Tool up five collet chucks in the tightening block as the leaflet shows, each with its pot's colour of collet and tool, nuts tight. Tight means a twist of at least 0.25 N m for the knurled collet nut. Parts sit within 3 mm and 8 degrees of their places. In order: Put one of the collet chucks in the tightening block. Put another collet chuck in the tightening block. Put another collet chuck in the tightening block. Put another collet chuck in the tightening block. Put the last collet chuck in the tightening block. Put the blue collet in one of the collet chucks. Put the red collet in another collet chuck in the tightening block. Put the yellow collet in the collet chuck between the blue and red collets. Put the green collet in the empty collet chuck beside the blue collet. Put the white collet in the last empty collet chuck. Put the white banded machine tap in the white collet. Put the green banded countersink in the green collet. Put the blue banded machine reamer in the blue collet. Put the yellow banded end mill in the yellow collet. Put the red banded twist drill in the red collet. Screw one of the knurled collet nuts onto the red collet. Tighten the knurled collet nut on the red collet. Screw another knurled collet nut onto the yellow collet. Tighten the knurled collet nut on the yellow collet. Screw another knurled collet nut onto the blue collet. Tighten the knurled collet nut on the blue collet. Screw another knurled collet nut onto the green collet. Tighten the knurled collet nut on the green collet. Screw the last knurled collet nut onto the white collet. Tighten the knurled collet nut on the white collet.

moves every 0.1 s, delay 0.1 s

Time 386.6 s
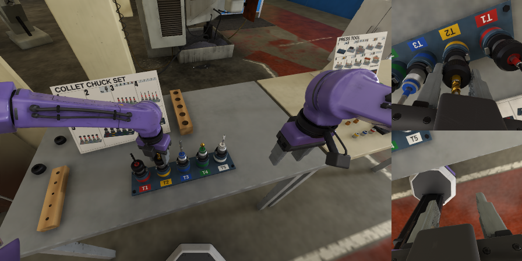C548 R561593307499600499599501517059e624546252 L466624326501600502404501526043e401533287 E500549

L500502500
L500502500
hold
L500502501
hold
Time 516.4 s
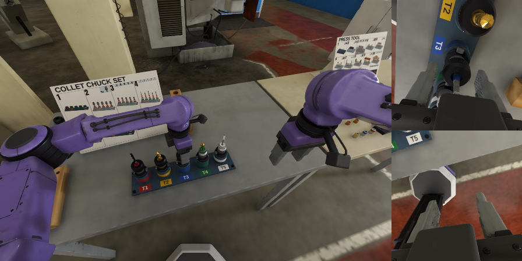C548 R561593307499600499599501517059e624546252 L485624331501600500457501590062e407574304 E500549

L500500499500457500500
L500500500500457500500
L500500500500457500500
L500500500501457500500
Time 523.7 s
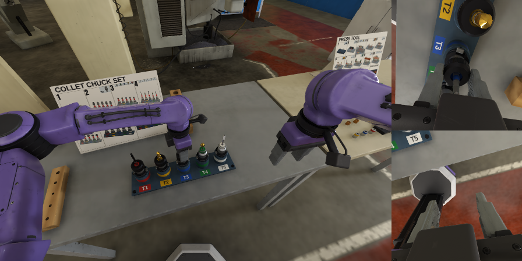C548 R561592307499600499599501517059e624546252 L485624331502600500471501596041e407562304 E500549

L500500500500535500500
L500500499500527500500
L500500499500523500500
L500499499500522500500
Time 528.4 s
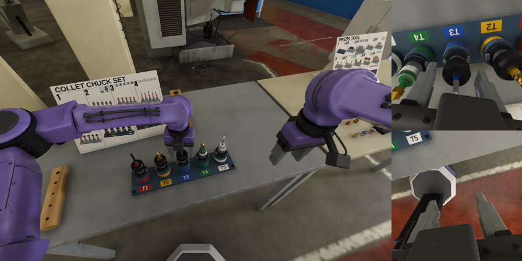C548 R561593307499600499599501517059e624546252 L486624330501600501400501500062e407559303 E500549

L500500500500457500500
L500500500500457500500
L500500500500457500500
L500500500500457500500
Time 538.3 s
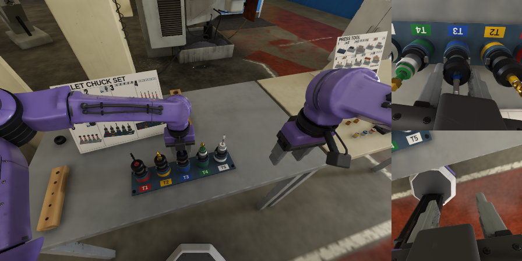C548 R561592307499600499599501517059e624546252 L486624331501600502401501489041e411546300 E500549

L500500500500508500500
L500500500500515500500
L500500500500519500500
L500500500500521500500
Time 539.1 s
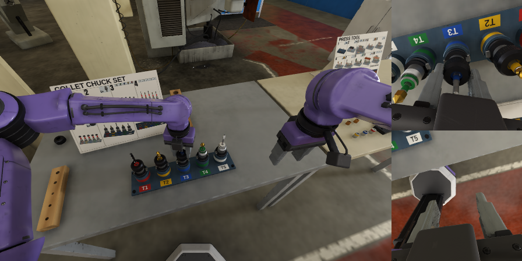C548 R561592307499600499599501517059e624546252 L486624331501600501402501518041e410548301 E500549

L500500500500522500500
L500500500500522500500
L500500500500522499500
L500500500500521499500
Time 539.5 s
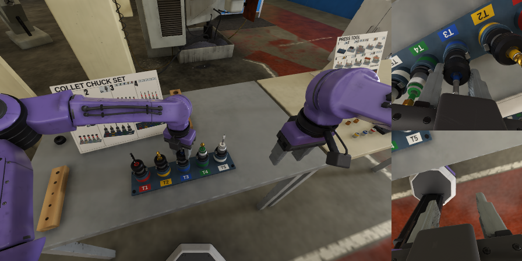C548 R561592307499600499599501517059e624546252 L485624331501600501409501540041e409550302 E500549

L500500500500521499500
L500500500500521500500
L500500500500522500500
L499500500500522500500
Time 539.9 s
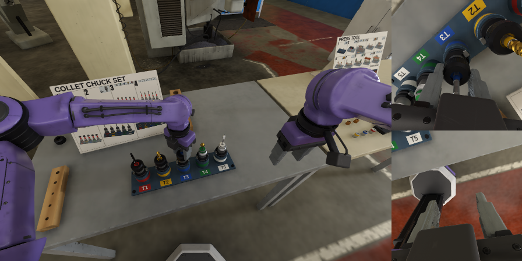C548 R561592307499600499599501517059e624546252 L485624331502600501420501560041e409552302 E500549

L499500500500522500500
L499500500500519499500
L499500500500513500500
hold
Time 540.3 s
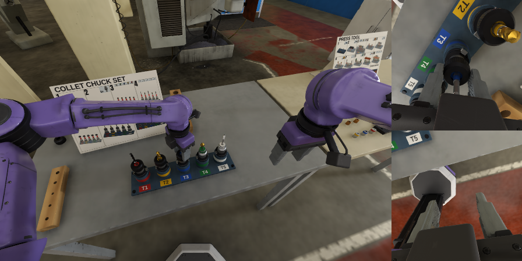C548 R561592307499600499599501517059e624546252 L485624331502600500436501577041e408554302 E500549

L500500500500503500500
hold
hold
hold
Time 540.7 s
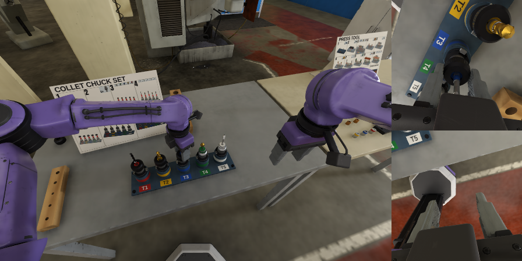C548 R561592307499600499599501517059e624546252 L485624331502600500441501581041e408555302 E500549

L499500500500505500500
L499500500500516500500
L499500500500529499500
L500500500500538499500
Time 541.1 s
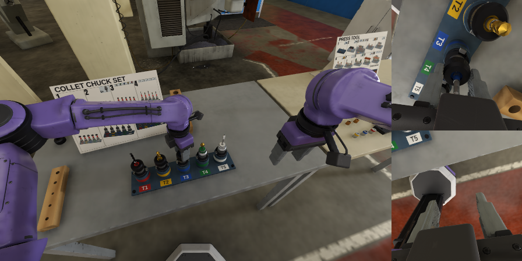C548 R561592307499600499599501517059e624546252 L485624331502600500448501585041e408555302 E500549

L500500500500542499500
L500500499500543500500
L500500499500540500500
L500500499500533500500
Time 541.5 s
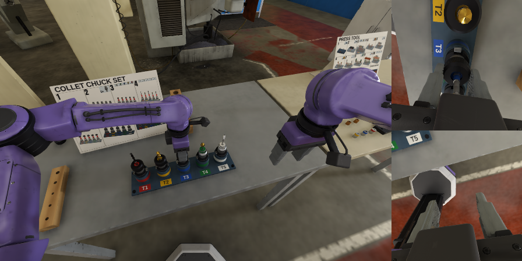C548 R561592307499600499599501517059e624546252 L485624331502600499489501599041e407558303 E500549

L500500499500525500500
L500500499500519500500
L500500500500516500500
L500500500500515499500
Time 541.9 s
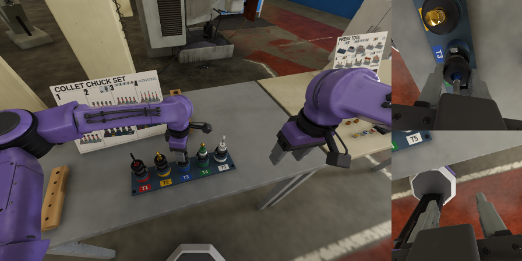C548 R561592307499600499599501517059e624546252 L485624331502600499515501599041e407561303 E500549

L500500500500515499500
L500499500500515499500
L500499500500515500500
L500499500500511500500
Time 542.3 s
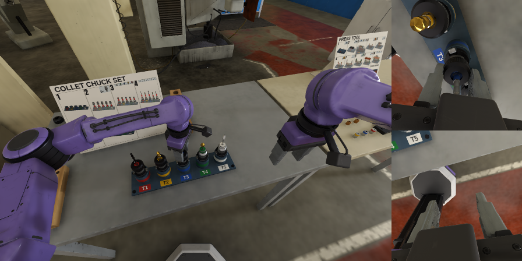C548 R561592307499600499599501517059e624546252 L485624331502600498533501594041e407576304 E500549

hold
hold
hold
hold
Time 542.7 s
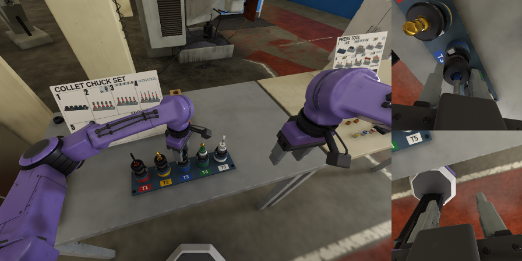C548 R561592307499600499599501517059e624546252 L485624331501600498540501592041e408584304 E500549

hold
L500500500500500500521
hold
hold
hold
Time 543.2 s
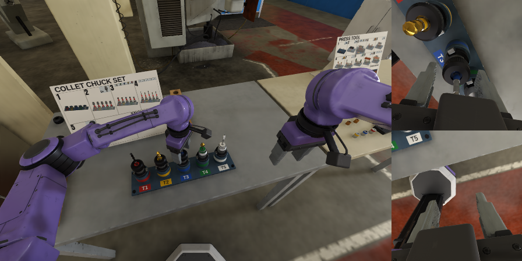C548 R561592307499600499599501517059e624546252 L485624332501600498540501592062e408584304 E500549

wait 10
L500500500500494500500
L500500500500482500500
L500500500500470500500
L500500500500462500500
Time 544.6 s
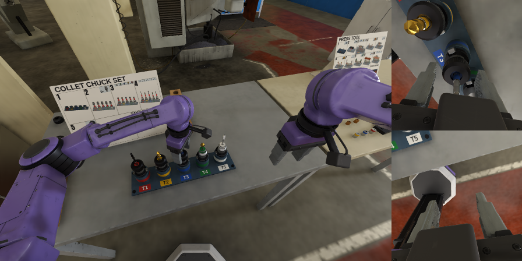C548 R561592307499600499599501517059e624546252 L485624331501600498535501594062e408584304 E500549

L499500500500458500500
L499500500500457500500
L499500500500457500500
L499500500499457500500
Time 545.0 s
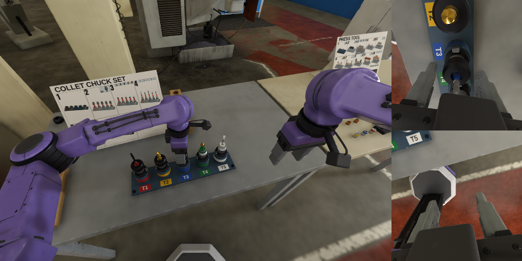C548 R561592307499600499599501517059e624546252 L485624331502600499494501600062e407579304 E500549

L500500500499457500500
L500500500499456500500
L500500500500457500500
L500500500500457500500
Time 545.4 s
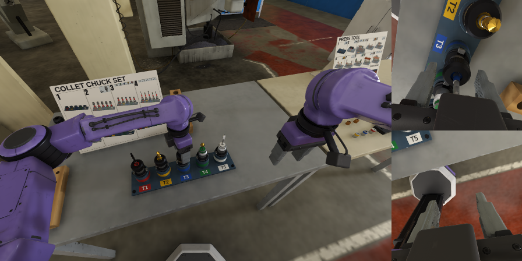C548 R561592307499600499599501517059e624546252 L485624331502600499450502586062e406573304 E500549

L499500500500457500500
L499500500500457500500
L499500501500457500500
L500500501500457500500
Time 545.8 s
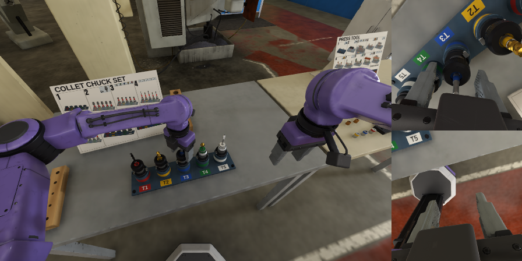C548 R561592307499600499599501517059e624546252 L485624331502600500416502554062e406567304 E500549

L501500500500457500500
L501500500500457500500
L501500500499457500500
L500500500499457500500
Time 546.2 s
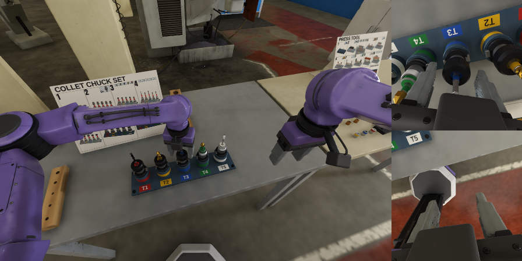C548 R561592307499600499599501517059e624546252 L486624331502600501401502517062e407562303 E500549

L500500500499457500500
L499500500500457500500
L500500500500457500500
L500500500500456500500
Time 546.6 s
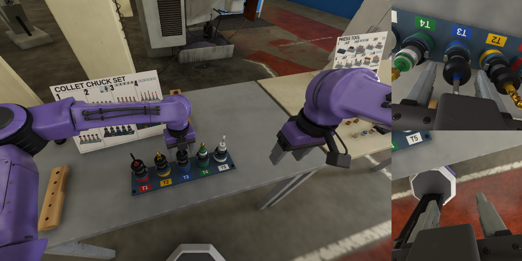C548 R561592307499600499599501517059e624546252 L486624331501600501406501466062e407556302 E500549

L500500500500456500500
L500500501500457500500
L499500501499457500500
L500500500499463500500
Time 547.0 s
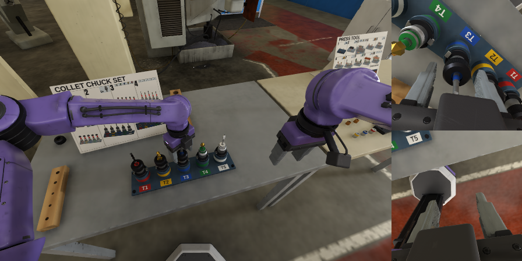C548 R561592307499600499599501517059e624546252 L486624331501600501428501431062e409550301 E500549

L500500500499475500500
hold
hold
hold
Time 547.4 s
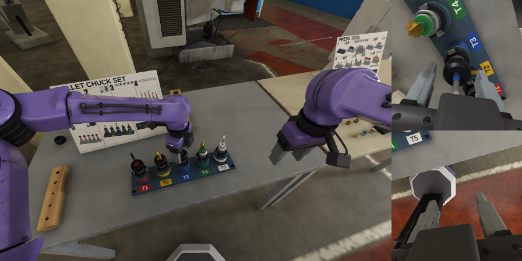C548 R561592307499600499599501517059e624546252 L486624331500600501459501409062e410546300 E500549

hold
hold
hold
L500500499500500500496
hold
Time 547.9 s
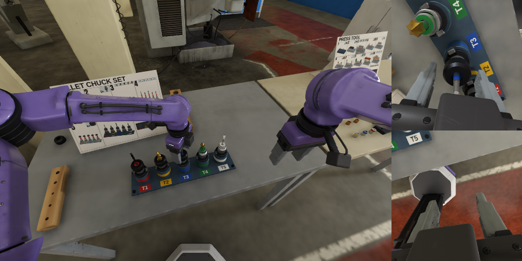C548 R561592307499600499599501517059e624546252 L486624331500600501460501408062e411546300 E500549

L500500499500500500496
L500500500
L500500501500500500496
hold
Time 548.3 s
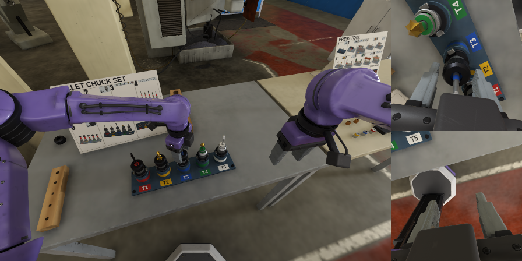C548 R561592307499600499599501517059e624546252 L486624331500600501460501408049e411546300 E500549

L500500500500500500496
hold
L500500500500500500496
hold
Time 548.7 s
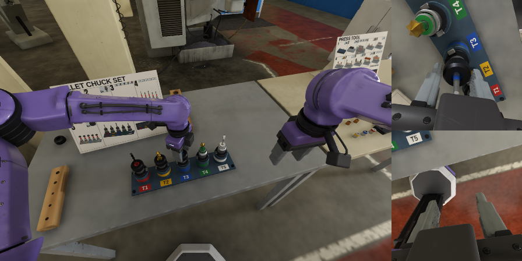C548 R561592307499600499599501517059e624546252 L486624331500600501460501408042e411546300 E500549

L500500500500500500496
hold
hold
hold
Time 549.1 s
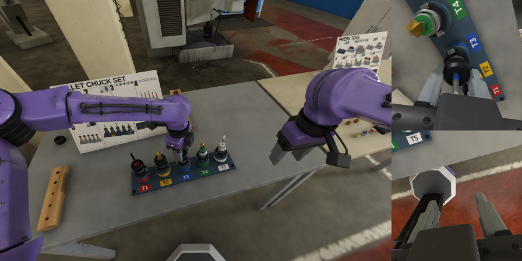C548 R561592307499600499599501517059e624546252 L486624331500600501460501408041e411546300 E500549

L500500500500500500496
hold
hold
hold
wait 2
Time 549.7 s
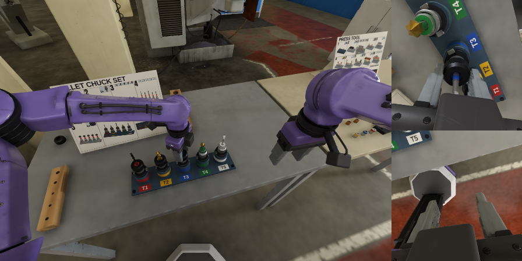C548 R561592307499600499599501517059e624546252 L486624331500600501460501408041e411546300 E500549

hold
hold
hold
hold
hold
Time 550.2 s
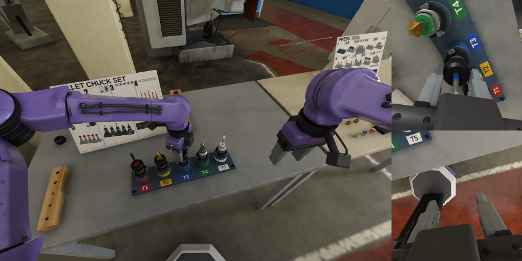C548 R561592307499600499599501517059e624546252 L486624331500600501460501408041e411546300 E500549

hold
hold
hold
hold
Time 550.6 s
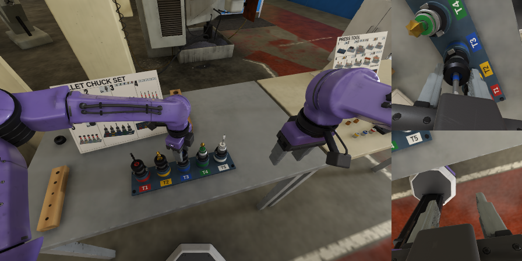C548 R561592307499600499599501517059e624546252 L486624331500600501460501408041e411546300 E500549

hold
hold
hold
L500500501500507500500
L499500501500523500500
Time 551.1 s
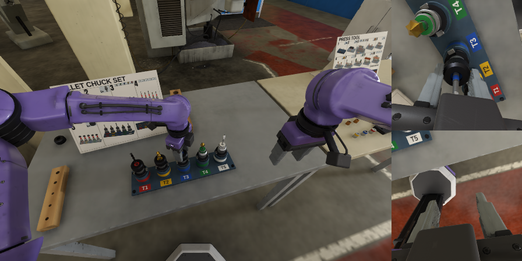C548 R561592307499600499599501517059e624546252 L486624331500600501460501409041e411546300 E500549

L499500500501539500500
L499500500501549500500
L499500500501554500500
L499500501501555500500
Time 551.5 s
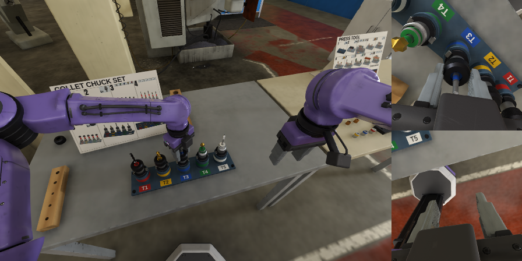C548 R561592307499600499599501517059e624546252 L486624330500600501428501430041e409548301 E500549

L499500501501556500500
L500500500501556500500
L500499500501556499500
L500499500500556499500
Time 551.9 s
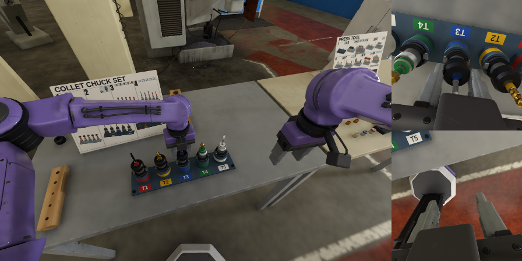C548 R561592307499600499599501517059e624546252 L486624330501600501402501483041e408553302 E500549

L500499500500556499500
L500499500500556499500
L500499500501555499500
L500500500501555499500
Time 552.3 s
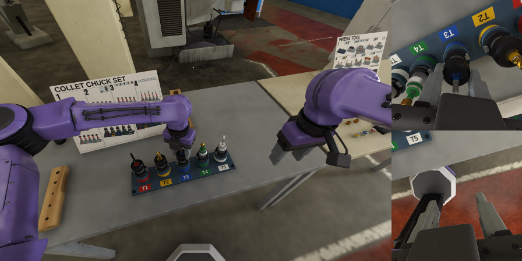C548 R561592307499600499599501517059e624546252 L485624330502600500406501534041e408557303 E500549

L500500500501556499500
L500499500500556500500
L500499500500556500500
L500499500500556500500
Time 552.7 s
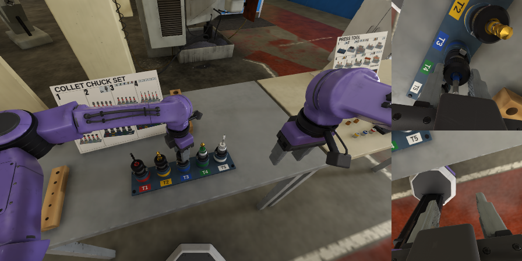C548 R561592307499600499599501517059e624546252 L485624331502600500442501581041e407561303 E500549

L500499500500551500500
L500500500500542499500
L500500499500532499500
L500500499500525499500
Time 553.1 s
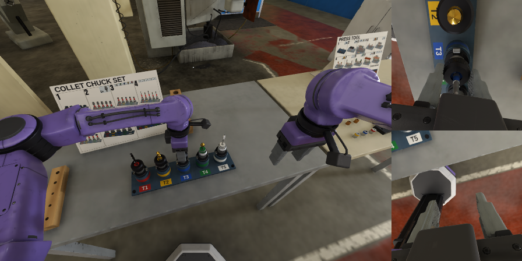C548 R561592307499600499599501517059e624546252 L485624331502600499498501600041e407565304 E500549

L500500499500523500500
L500500499500522500500
L500499499500522500500
L500499499500521500500
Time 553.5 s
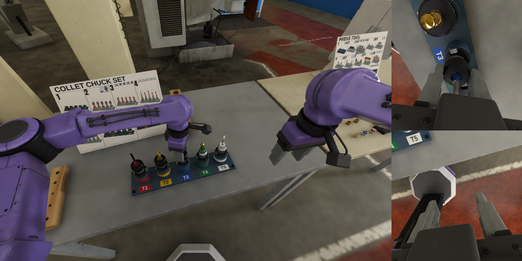C548 R561592307499600499599501517059e624546252 L485624331501600498523501597041e406567304 E500549

L500500500500517499500
hold
hold
hold
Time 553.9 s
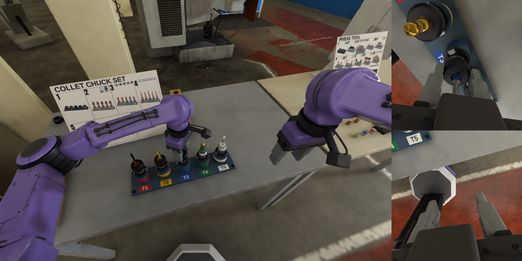C548 R561592307499600499599501517059e624546252 L485624331501600498539501592041e408583304 E500549

hold
hold
L500500500500500500521
hold
hold
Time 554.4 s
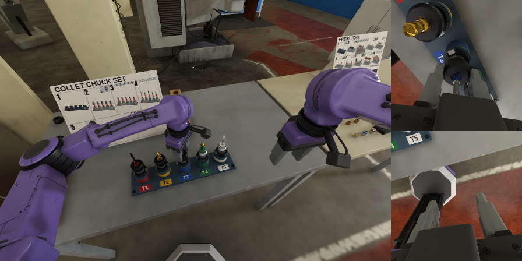C548 R561592307499600499599501517059e624546252 L485624331501600498540501592046e408585304 E500549

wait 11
L500500500500497500500
L500500500500486500500
L500500500500473500500
L500500500500463500500
